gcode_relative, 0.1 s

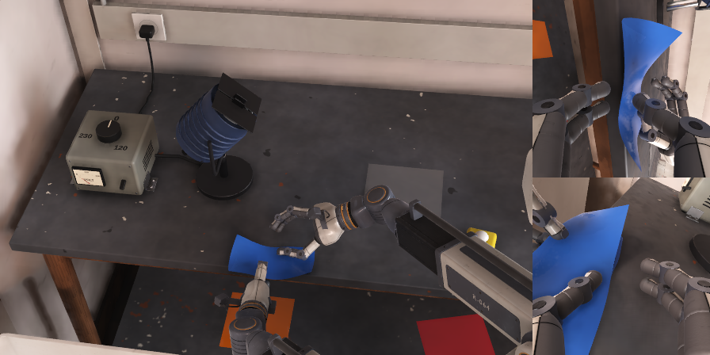R 698 -47 22, 53 73 -43, 84 -42 33, 40, tips 0 -29 146, 12 28 146, -12 28 146. L 646 43 9, 69 -59 -43, 23 -38 90, 23, tips 0 21 145, 12 -19 146, -12 -20 147. Camera -282 581 1453, 59 -36 -73, -57 -82 -6

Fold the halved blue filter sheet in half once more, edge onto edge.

T1 G91 G1 X0.0 Y0.0 Z0.0 A0.0 B0.0 C0.0 S43.0
T2 G91 G1 X1.9 Y1.4 Z0.5 A0.0 B0.0 C0.0 S23.7
